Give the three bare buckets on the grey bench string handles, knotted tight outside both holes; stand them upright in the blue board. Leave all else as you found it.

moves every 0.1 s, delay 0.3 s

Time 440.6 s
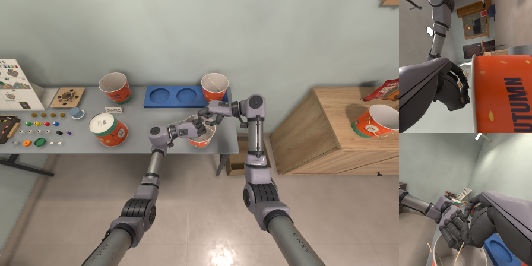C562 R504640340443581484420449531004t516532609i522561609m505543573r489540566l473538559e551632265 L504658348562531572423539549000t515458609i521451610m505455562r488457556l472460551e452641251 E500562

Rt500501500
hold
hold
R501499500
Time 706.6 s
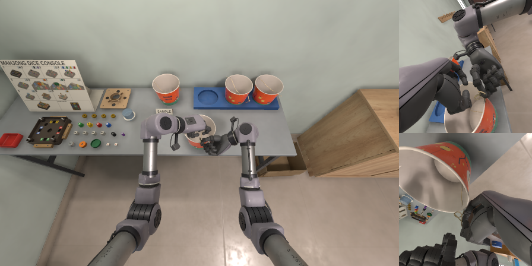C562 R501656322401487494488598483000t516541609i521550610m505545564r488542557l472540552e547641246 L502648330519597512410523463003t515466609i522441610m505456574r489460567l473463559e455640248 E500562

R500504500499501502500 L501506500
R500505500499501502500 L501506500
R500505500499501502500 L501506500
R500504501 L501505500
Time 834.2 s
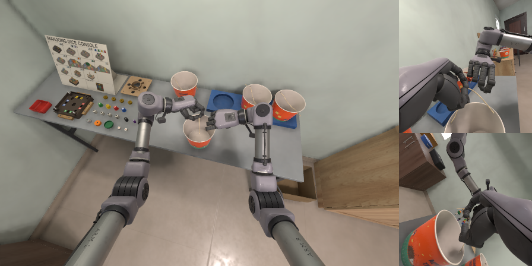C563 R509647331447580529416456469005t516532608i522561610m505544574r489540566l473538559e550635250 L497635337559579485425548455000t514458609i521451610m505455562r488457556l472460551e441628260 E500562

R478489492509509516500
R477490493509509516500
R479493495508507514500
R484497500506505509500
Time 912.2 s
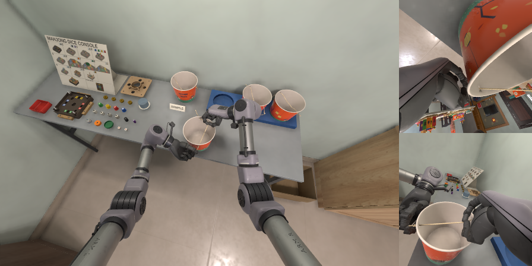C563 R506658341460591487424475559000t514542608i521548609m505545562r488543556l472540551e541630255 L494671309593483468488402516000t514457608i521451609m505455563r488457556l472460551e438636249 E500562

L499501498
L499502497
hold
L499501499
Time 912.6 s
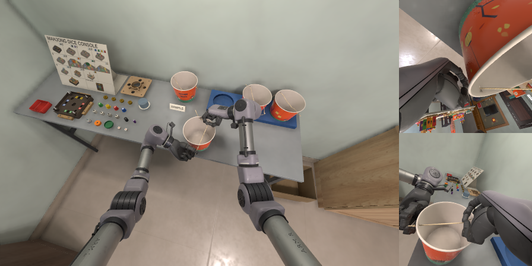C563 R506658341460591487424475559000t513542608i521549609m505545562r488543556l472540551e541630255 L494671309593483468488402516000t514457608i521451609m505455563r488457556l472460551e437637249 E500562

hold
hold
Rt503510495i499491493 Lt503490494i499509493
Rt504513493i499488491 Lt504487492i499512491
hold
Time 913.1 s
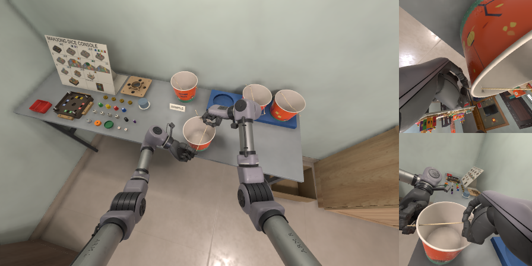C563 R506658341460591487424475559000t513542608i521549609m505545562r488543556l472540551e541630255 L494671308593483468488402516000t513456607i521452608m505455563r488457556l472460551e437637249 E500562

Lt505487493
Rt504513492i499487490 L499500498
L499501498
L499501498
L499501498
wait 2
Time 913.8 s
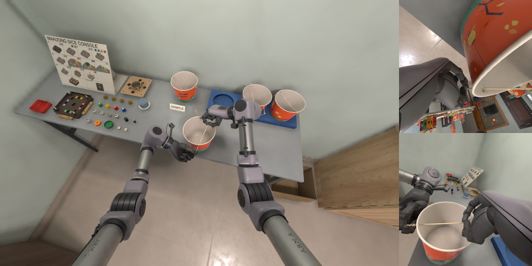C563 R506658341460591487424475559000t513542608i521548609m505545562r488543556l472540551e541630255 L494671308593483468488402516000t512456607i521453608m505455563r488457556l472460551e437637248 E500562

hold
Rt504512493i499488491 L499501500t505489494i499510493
Rt504511494i499489492 L500501501t505490495i499509494
Ri499490492 L500500501
Rt504510495i499490493 L501499502t505491495i500508494
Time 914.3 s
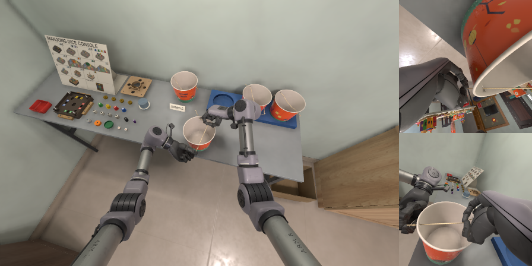C563 R506658341460591487424475559000t513542608i521548610m505545562r488543556l472540551e541630255 L494671307593483468488402516000t512456607i521453608m505455563r488457556l472460551e437638248 E500562

Lt504496497i500503496m500500502r500501502l500500502
Ri500491493 Lt503504500i500494500m500501506r500501505l501502505
Lt502510501i501488501m500503509r500501507l501503506
Rt504509495 Lt502511501i501488501m500501508r500500507l501502506
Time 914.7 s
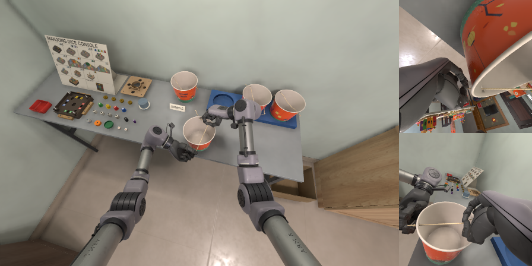C563 R506658341460591487424475559000t513542608i521548610m505545562r488543556l472540551e541630255 L494671308593483468488402516000t512456607i521453608m505455563r488458556l472460551e437637249 E500562

Lt502510501i501490501m500500506r500501505l500500505
L500499501t501504500i500496500r500501504
Lt501501500i500500501
Lt500499500
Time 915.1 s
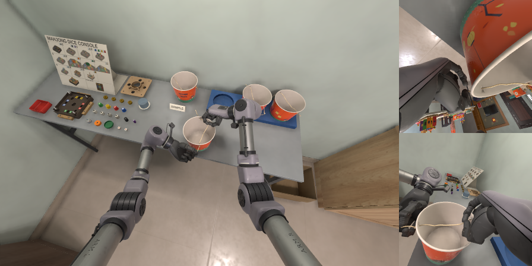C563 R506657341460591487424475559000t513542608i521548610m505545562r488543556l472540551e541630255 L494671308593483468488402516003t515467608i522440609m505457573r489459564l473463558e437637249 E500562

Li500501500
hold
hold
hold
R500500501 L497501499
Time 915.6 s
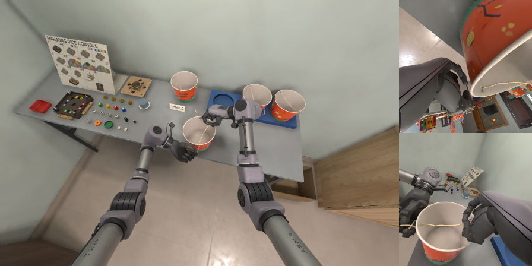C563 R506658341460591487424475559000t513542608i521548610m505545562r488543556l472540551e541630255 L494671308593483468488402516004t516467608i522440609m505457574r489460566l473462560e437637249 E500562

R500499501 L494502499
R500499502500499499500i499491494 L488501497497497500500
R499500502501497498500 L485499495493492501500
R496502500501494496500 L483495491486484503500
R493505497501491494500 L485489488480477504500
R491506496501488492500 L486485485475472504500
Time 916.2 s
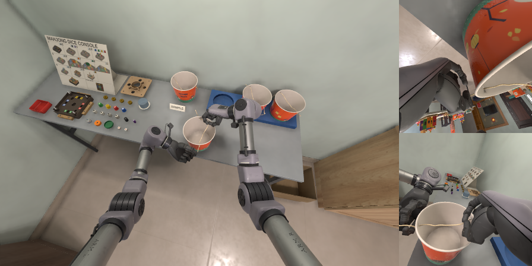C563 R506657342461591487423475559000t513542608i521548610m505545562r488543556l472540551e541629257 L491671308594483471488403519004t516467608i522440609m505457574r489460566l473462560e434639246 E500562

R491507496502487491500 L487482485473470504500
R490508496503487491500 L488481488471469504500
R490512494503487491500 L490480493470469503500
R490515494503486490500 L491480499469470501500
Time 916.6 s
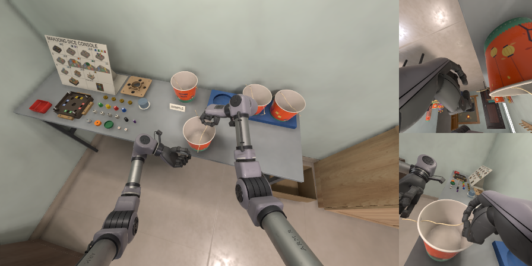C562 R505662348472595483413482545000t513542608i521548610m505545562r488543556l472540551e539627268 L487670311598486511483411542004t516467608i522440609m505457574r489460566l473462560e432650232 E500562

R491518495503485490500 L492480504470472499500
R491519495504485490500 L492479508470471498500
R492520494504486490500 L492478509470471498500
R493520495503490492500 L493479508470472497500
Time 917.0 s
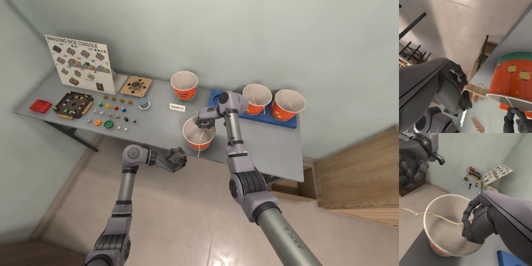C562 R502667345486598483405491529000t513542608i521548610m505545562r488543556l472540551e535624270 L482663310586502551465430563004t516467608i522440609m505457574r489460566l473462560e429653222 E500562

R496519497502494494500 L494479509470471495500
R498518498502496496500 L494480511470471494500
R498519498501497497500 L494479511469471493500
R498519498501499498500 L494480512469470493500
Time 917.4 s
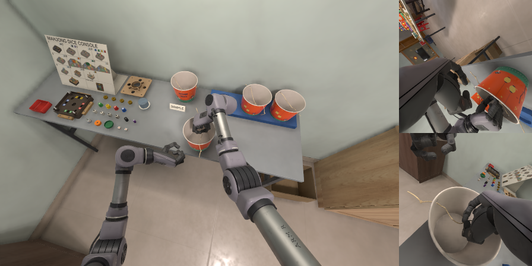C562 R499677343504599487400505508000t513542608i521548610m505545562r488543556l472540551e529618272 L478654315555533577432465564004t516467608i522440609m505457574r489460566l473462560e426652222 E500562

R499517499501500498500 L495482512471471493500
R500517499 L496484511473472492500
R500516500 L497486510475474492500
R500511500 L498490508481481494500
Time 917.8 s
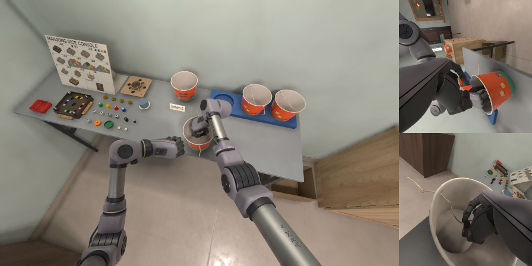C562 R498684342508599489400508505000t513542608i521548610m505545562r488543556l472540551e528617273 L474647319529559575409493541004t516467608i522440609m505457574r489460566l473462560e426651228 E500562

R500507499 L499494505488488496500
L499498502494494498500
R500501500
hold
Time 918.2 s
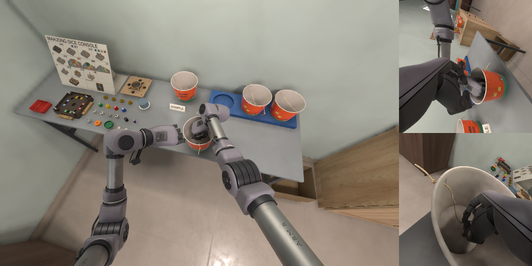C563 R497687335509599489401510506000t513542608i521548610m505545562r488543556l472540551e526611267 L470639316513581557401512507004t516467608i522440609m505457574r489460566l473462560e424645230 E500562

hold
hold
Rt503506496i499494495m500500502r500499501l500500501
Rt502499499i500502498m500499506r500499505l500499504
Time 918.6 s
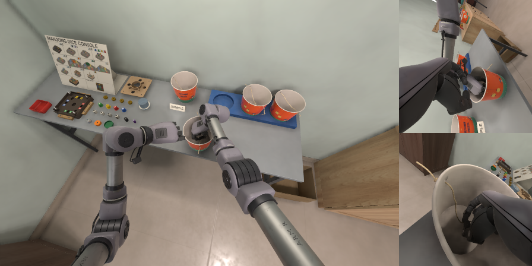C562 R498691342509599489401509505000t513542608i521548610m505545562r488543556l472540551e529614275 L472642323511584554401514499004t515467608i522440609m505457574r489460566l473462560e427648237 E500562

Rt502492500i501510500m500497509r500497509l500499506
Rt502490501i501512501m500499508l500500506
Rt502490501i501511501m500500506r500499506l500499505
Rt501496500i501505500
Ri500501500l500498502
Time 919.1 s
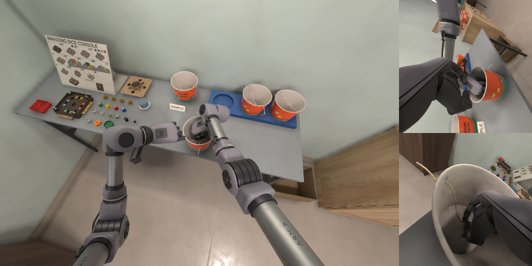C563 R497688335509599489401509507000t514538608i521554609m505543570r489541562l473539555e526611268 L470639316512584554401514501004t516467608i522440609m505457574r489460566l473462560e424645232 E500562

Rm500500501
hold
hold
hold
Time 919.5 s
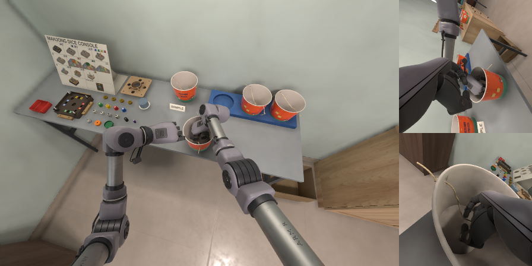C563 R497688335509599489401509507005t516532608i522561610m505543574r489540566l473538559e526611268 L470639316512583554401514501004t515467608i522440609m505457574r489460566l473462560e424645232 E500562

hold
R500499500
R500496500
R500490501
R500483501500500501500
R501475501499501502500
R502469501499502504500
R505464502498504506500
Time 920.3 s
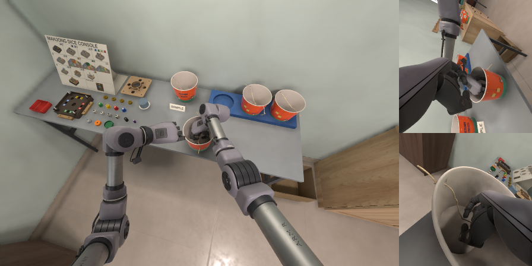C563 R497686335509599489401509506005t516532608i522561610m505543574r489540566l473537559e526612267 L470639316512584554401514501004t515467608i522440609m505457574r489460566l473462560e424645232 E500562

R509463501497506507500
R512463501497509508500
R515463501497511510500
R518466501497511510500
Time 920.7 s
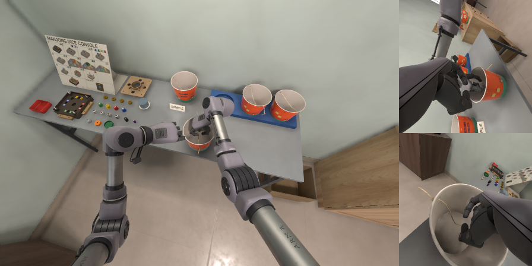C563 R498673336503599488401504510005t516532608i522561610m505543574r489540566l473537559e527617264 L470639316512584554401514501004t516467608i522440609m505457574r489460566l473462560e424645232 E500562

R523469501497510509500
R528473500497509508500
R532476499498509508500
R533478498498508507500
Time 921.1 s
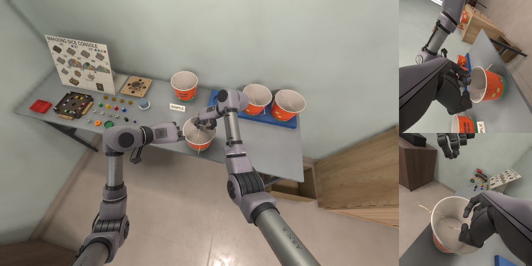C562 R506659343486598485403490524005t516532608i522561610m505543574r489540566l473537559e537626268 L472642323511584554401514499004t515467608i522440609m505457574r489460566l473462560e427648237 E500562

R531480498498507507500
R524484499499506505500
R516489500499504504500
R508495500499502502500 L500500500
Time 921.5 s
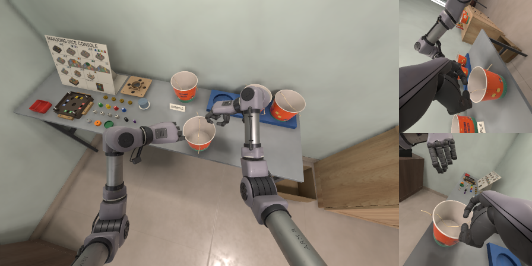C563 R515647336476596485409482536005t516532608i522561610m505543574r489540566l473537559e544626260 L470639316512584554401514501004t515467608i522440609m505457574r489460566l473462560e424645232 E500562

hold
R500500500
hold
hold
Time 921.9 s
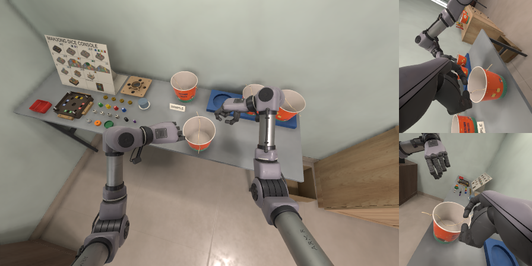C562 R524645342469594485412478541005t516532608i522561610m505543574r489540566l473537559e555631266 L472642323511583554401514499004t515467608i522440609m505457574r489460566l473462560e427648237 E500562

Lt500501502i500498504m500500502
Lt499510510i501487513m500499515r500502508l500501502
Lt499527516i502470516m500482538r500495532l501502519
Lt500538513i503464511m500451547r498464553l498485542
Lt501531506i503471503m500441535r495436545l490450544
Lt501520499m500453513r495440523l487435524
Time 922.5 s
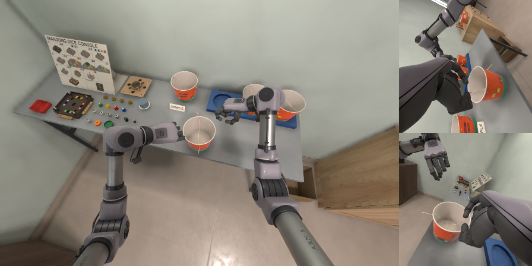C563 R523642335469594486412478542005t516532608i522561610m505543574r489540566l473537559e552628259 L470639317512583554401514501013t515473615i523432619m505457583r489461571l473463561e424645232 E500562

Lt500509498i501493498m500480500r497470504l490452503
Lm500493499r499488498
Ll499494497
R501500499 Lt500498501i500502501m500503501r500499499l500502501
